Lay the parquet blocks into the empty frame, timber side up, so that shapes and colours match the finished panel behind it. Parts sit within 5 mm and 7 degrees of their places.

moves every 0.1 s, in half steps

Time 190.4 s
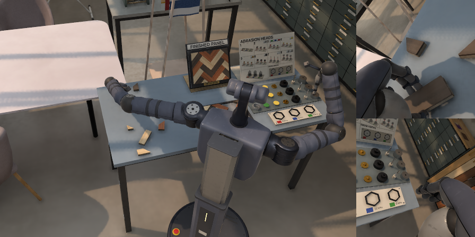C546 R696791603500600500546500589096t515488623i521606624m504606625r487607622l472604602e704804534 L429875658500600500469500405031t515477624i524431625m506431625r490459562l479460556e453804570

L514464496500508500500r500500497l500500498
L530458496500516500500r500500497l500500498
L554460493500524500500
L580472489500530500500r500499497l500499498
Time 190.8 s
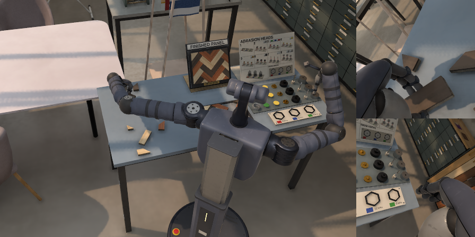C546 R696791603500600500546500589096t515488623i521606624m504606625r487607622l472604602e704804534 L437867657500600500457500410031t515477624i524431625m507431625r490460559l479460554e451802566

L604484485500532500500
L618492482500534498500e496504472
L624496482500534498500r499499498l500499498
L626498482500532498500
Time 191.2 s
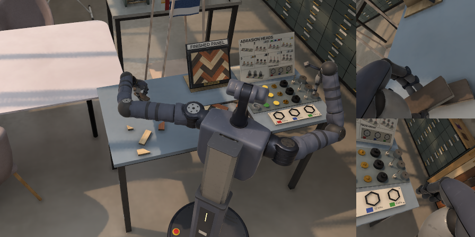C546 R696791603500600500546500589096t515488623i521606624m504606625r487607622l472604602e704804534 L462865654500600500436500423030t515477624i524431625m507431625r490458556l478459552e450802560

L626500482498532500500
L626500482498532498500
L626500482500532498500
L626500482500532498500
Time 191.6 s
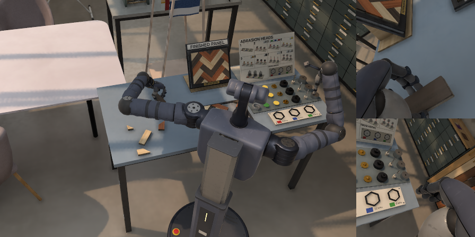C546 R696791603500600500546500589096t515488623i521606624m504606625r487607622l472604602e704804534 L489865650500600500420500440030t515477624i524431625m507431625r490458556l478458551e451800562

L624498482500532500500e509500536
L624498482500532500500e511502542
L626498482500532498500
L626500482500534498500
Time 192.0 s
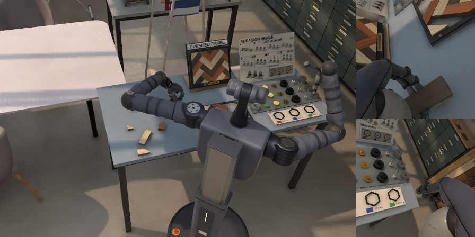C546 R696791603500600500546500589096t515488623i521606624m504606625r487607622l472604602e704804534 L516865646500600500408500461030t515477624i524431625m507431625r490458556l478458551e453800572

L624500480500534500500
L624500482500532500500
L624500482500532498500
L626498482500532498500
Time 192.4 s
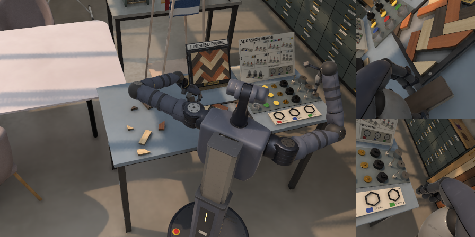C546 R696791603500600500546500589096t515488623i521606624m504606625r487607622l472604602e704804534 L542865643500600500401500485030t515477624i524431625m507431625r490458556l478458551e460797588

L626498482500532498500
L624500482500532500500e571490589
Re500498500 L624500482500532500500e581486587
L626498482500532498500e593488583
